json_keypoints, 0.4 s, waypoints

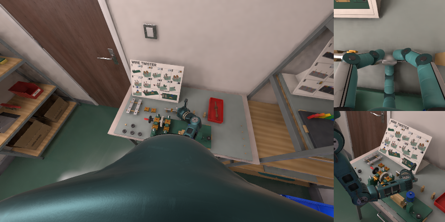R 546 -81 46, 59 6 -81, -45 -81 -39, 20, tips 0 -19 152, 14 8 151, -16 10 152. Base. Camera 97 4 823, 50 3 -87, 7 -100 0
{"arm": {"points": [475.2, -88.1, 143.4, 554.5, -64.7, 54.1, 536.7, -96.7, 38.7], "thumb": [0.0, -18.8, 151.6], "index": [14.5, 8.4, 151.4], "middle": [-16.5, 9.5, 151.7]}, "base": [0.0, 0.0, 0.000]}

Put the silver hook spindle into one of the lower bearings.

{"arm": {"points": [475.6, -87.5, 145.7, 551.3, -70.8, 53.2, 539.9, -90.6, 43.6], "thumb": [0.0, 2.3, 140.5], "index": [-11.8, -6.8, 133.3], "middle": [11.6, -6.5, 132.7]}, "base": [-0.1, -0.1, 0.000]}
